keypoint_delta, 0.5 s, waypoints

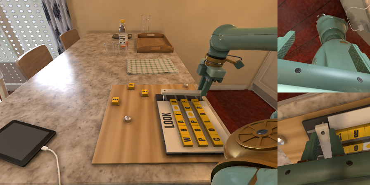R 268 330 467, -6 100 0, 0 0 -100, 23. L -294 90 -60, 0 100 0, 71 0 71, 110. Base. Head -45 36. Camera 404, 0 59 81, 100 0 0

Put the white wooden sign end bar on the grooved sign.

R499509500501501477501501523 L500500500 B500500500
